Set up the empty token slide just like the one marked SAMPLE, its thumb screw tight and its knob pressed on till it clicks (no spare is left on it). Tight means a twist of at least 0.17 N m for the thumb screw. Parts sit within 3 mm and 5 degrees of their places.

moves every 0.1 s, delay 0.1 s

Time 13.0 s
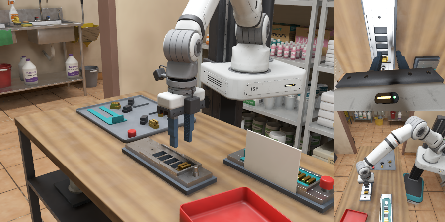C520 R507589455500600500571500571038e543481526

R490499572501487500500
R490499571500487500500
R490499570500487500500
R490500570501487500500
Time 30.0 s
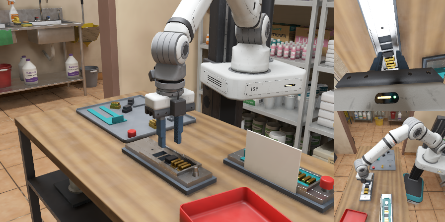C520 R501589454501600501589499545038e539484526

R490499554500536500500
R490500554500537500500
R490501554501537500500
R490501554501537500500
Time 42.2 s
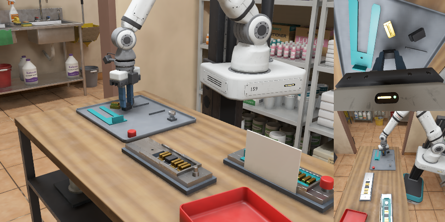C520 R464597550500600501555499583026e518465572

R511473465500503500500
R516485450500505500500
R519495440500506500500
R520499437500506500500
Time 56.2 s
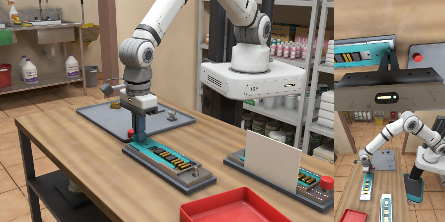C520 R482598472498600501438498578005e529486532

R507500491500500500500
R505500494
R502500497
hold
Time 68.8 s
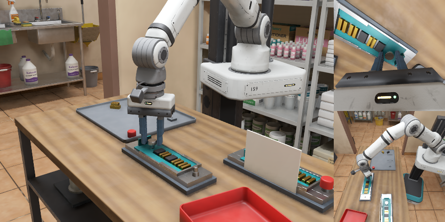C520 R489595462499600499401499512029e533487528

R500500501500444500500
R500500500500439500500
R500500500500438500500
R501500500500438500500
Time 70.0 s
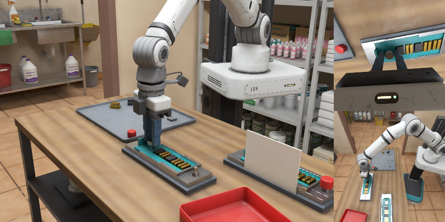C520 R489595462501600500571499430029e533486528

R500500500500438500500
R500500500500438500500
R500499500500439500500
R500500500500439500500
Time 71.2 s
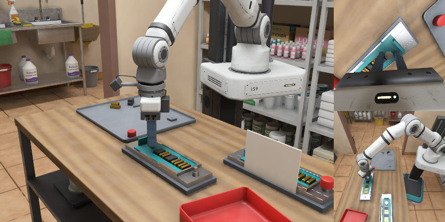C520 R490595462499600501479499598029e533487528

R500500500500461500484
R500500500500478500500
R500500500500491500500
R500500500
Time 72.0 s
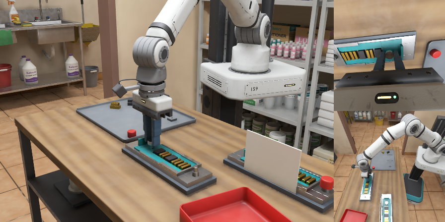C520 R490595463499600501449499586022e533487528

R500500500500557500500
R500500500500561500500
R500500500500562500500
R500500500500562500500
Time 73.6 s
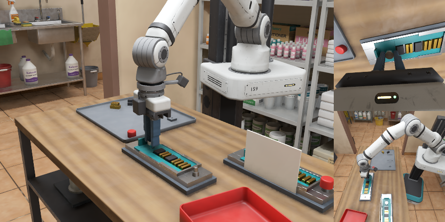C520 R489595461501600500543499410022e533487528

R500500500500562500500
R500500500500562500500
R500500500500562500500
R500500500500562500500
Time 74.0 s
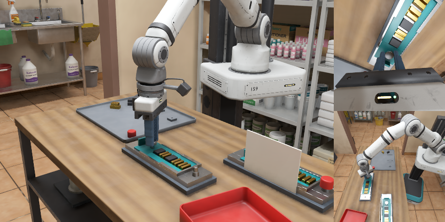C520 R489595462500600499451499413022e533487528

R500500500500562500500
R500500500500562500500
R500500500500560500500
R500500500500551500500
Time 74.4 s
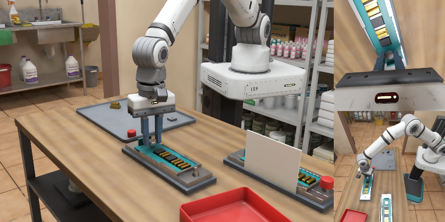C520 R489595463500600499402499480022e533487528

R500500500500539500500
R500500500500522500500
hold
hold
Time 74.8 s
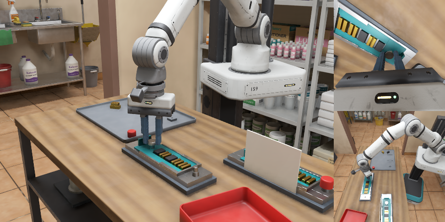C520 R489595463499600500403499526022e533487528

R500500500500500500500
hold
R500500500500500500515
R500500500500499500507
R500500500500490500500
R500500500500475500500
R500500500500460500500
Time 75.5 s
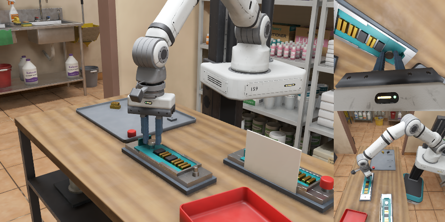C520 R489595463499600500402499518022e533487528

R500500500500448500500
R500500500500441500500
R500499500500438500500
R500499500500438500500
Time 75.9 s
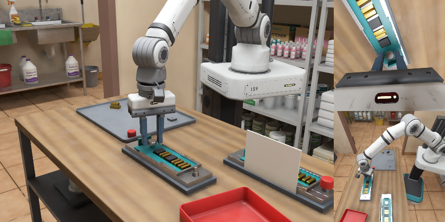C520 R489595463500600499410499457029e533487528

R500500500500438500500
R500500500500438500500
R500500500500438500500
R500499500500438500500
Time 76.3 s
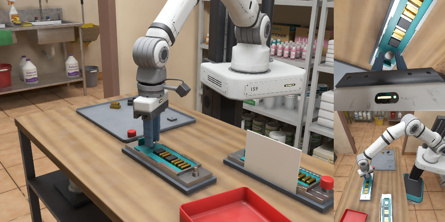C520 R489595462500600499483499401029e533487528

R500500500500439500500
R500500500500439500500
R500500501500438500500
R500500501500438500500
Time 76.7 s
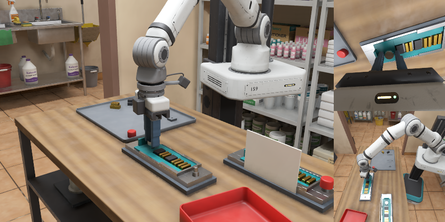C520 R489595461501600499563499422029e533486528

R500500500500438500500
R500500500501438500500
R500500500501438500500
R500500500500438500500
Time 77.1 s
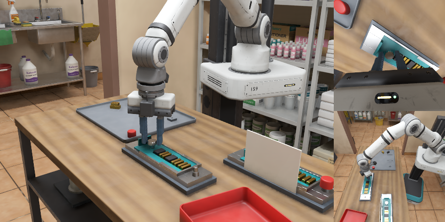C520 R490595461501600501599499486029e533487528

R500500500500439500500
R500499500500439500500
R500499500500438500500
R500499500500438500500
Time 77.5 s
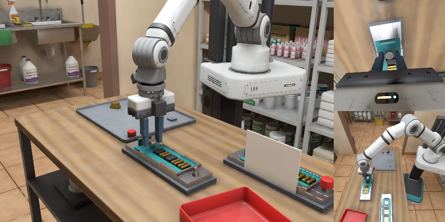C520 R490595462500600501568499573029e533487528

R500500501500438500500
R500500500500438500500
R500500500500438500500
R500500500500444500500
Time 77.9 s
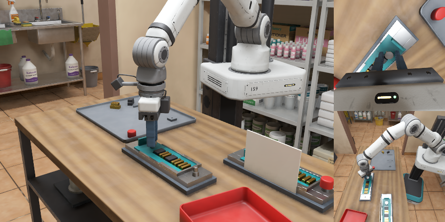C520 R490595462499600501489499599029e533487528

R500500500500454500500
R500500500500470500484
R500500500500485500500
hold
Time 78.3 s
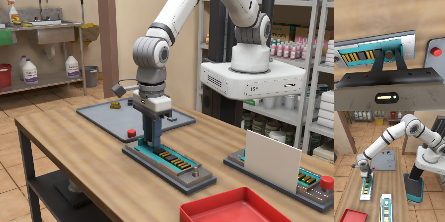C520 R490595463499600501438499579029e533487528

hold
hold
hold
R500500500500509500500
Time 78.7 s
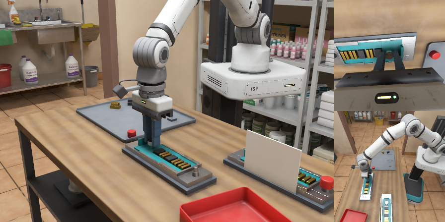C520 R490595463499600501437499578022e533487528

R500500500499525500500
R500500500499542500500
R500500500500554500500
R500500500500559500500
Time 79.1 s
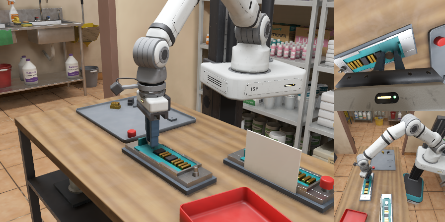C520 R490595462499600501482499598022e533487528

R500500500500561500500
R500500500500562500500
R500500500499562500500
R500500500499562500500
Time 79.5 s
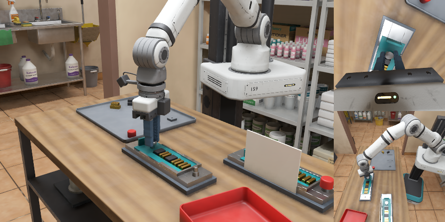C520 R490595462500600501562499579022e533487528

R500500500500562500500
R500500501500562500500
R500500501500562500500
R500500501500562500500
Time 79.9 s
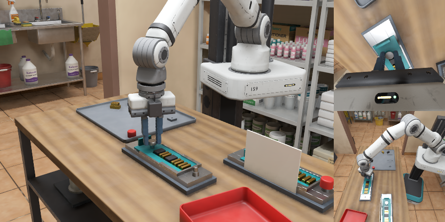C520 R490595461501600501600499505022e533487528

R500500501500562500500
R500500501500561500500
R500500501500561500500
R500500501500562500500
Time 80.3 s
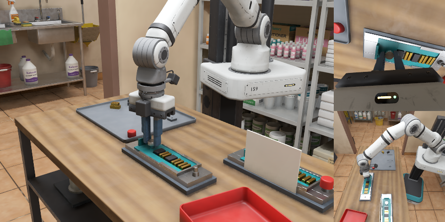C520 R489595461501600500577499436022e533487528

R500500501500562500500
R500500501500562500500
R500500500500562500500
R500500500500562500500
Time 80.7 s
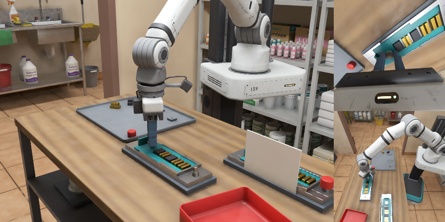C520 R489595462501600499491499400022e533487528

R500500500500562500500
R500500500500562500500
R500500500500562500500
R500500500500562500500
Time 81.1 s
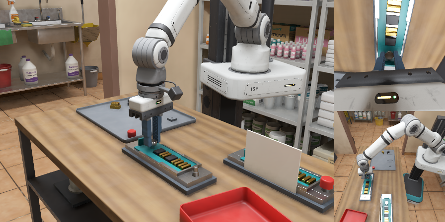C520 R489595462500600499419500441022e533487528

R500500500500562500500
R500500500500556500500
R500500500500546501500
R500500500500530501500
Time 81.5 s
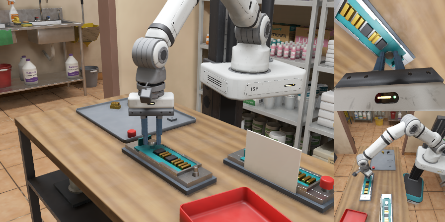C520 R489595463500600499400500507022e533487528

R500500500500515500500
hold
hold
R500500500500499500514
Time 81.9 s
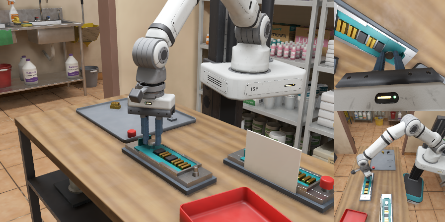C520 R489596463499600500404499527022e533487528

R500500500500496500507
R500500500500483500500
R500500500500467500500
R500499500500452500500
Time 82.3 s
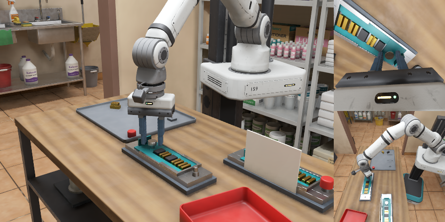C520 R489596463499600499400499504029e533487528

R500499501500444500500
R500499501500440500500
R500500501500438500500
R500500500500438500500
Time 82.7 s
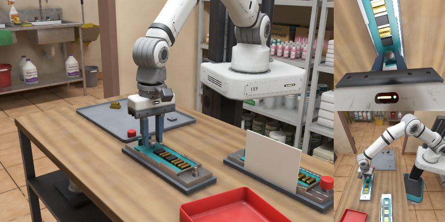C520 R489595463500600499428499431029e533487528

R500500500500438500500
R500500500500438500500
R500500500500438500500
R500500500500438500500
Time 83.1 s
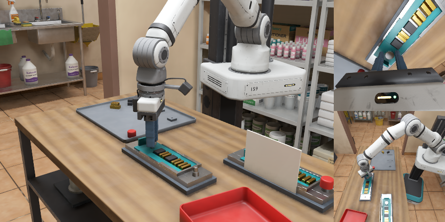C520 R489595462500600499505499400029e533487528

R500500500500438500500
R500499500500438500500
R500499500500439500500
R500500500500439500500
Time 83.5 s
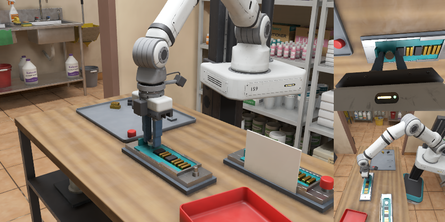C520 R489595461501600500578499438029e533486528

R500500500501438500500
R500500500501438500500
R500500500500438500500
R500500500500438500500
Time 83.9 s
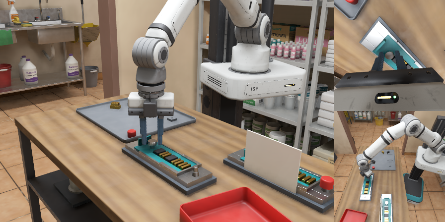C520 R490595461501600501598499518029e533487528

R500499500500438500500
R500499500500438500500
R500500500500439500500
R500500500500439500500
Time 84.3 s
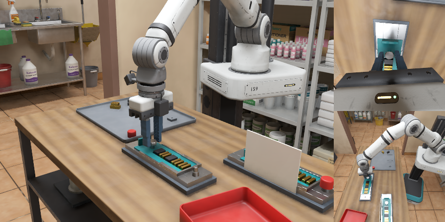C520 R490595462500600501551499586029e533487528

R500500500500438500500
R500500500500438500500
R500500500500440500500
R500500500500449500500
